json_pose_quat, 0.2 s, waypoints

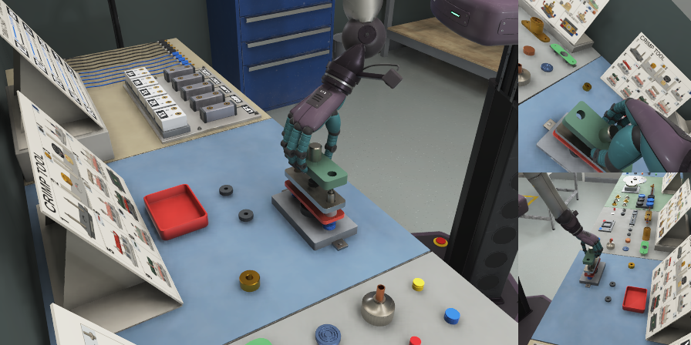R 453 262 923, 0 0 -100, 86 51 0, 44, tips 16 18 124, 20 77 125, 4 76 126, -13 74 122, -28 72 109. Camera 580 995 1401, -2 -83 -56, -100 5 -4
{"arm": {"position": [0.453, 0.262, 0.923], "rotation": [0.000, -0.494, -0.870, -0.001], "gripper": 0.044, "thumb": [0.016, 0.018, 0.124], "index": [0.020, 0.077, 0.125], "middle": [0.004, 0.076, 0.126], "ring": [-0.013, 0.074, 0.122], "little": [-0.028, 0.072, 0.109]}}

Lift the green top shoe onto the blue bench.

{"arm": {"position": [0.454, 0.262, 0.929], "rotation": [0.000, -0.494, -0.869, -0.001], "gripper": 0.029, "thumb": [0.019, 0.059, 0.109], "index": [0.020, 0.053, 0.119], "middle": [0.005, 0.061, 0.121], "ring": [-0.012, 0.067, 0.120], "little": [-0.027, 0.071, 0.109]}}
